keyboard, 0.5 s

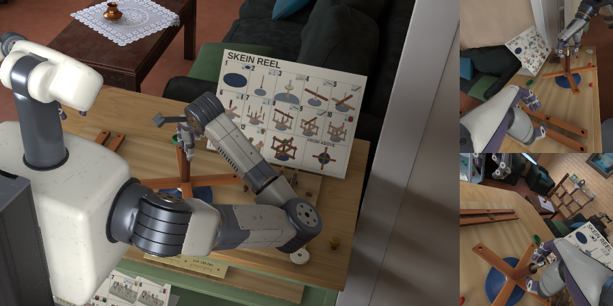R -53 1026 1248, -1 100 1, -25 -1 97, 38, tips 15 20 124, 24 73 125, 6 73 125, -10 41 64, -22 40 58. L -358 997 1344, 16 94 -31, -88 0 -47, 35, tips 15 -22 124, 24 -72 125, 6 -72 126, -10 -40 66, -21 -39 60. Base. Camera 1928, 4 64 77, 100 -6 0

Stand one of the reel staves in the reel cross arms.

R> d16 r11 w2 k1 e16 x10 thumb 0 4 1 index 0 -6 1 middle 0 -5 0 ring 0 -1 2 little 1 -1 1
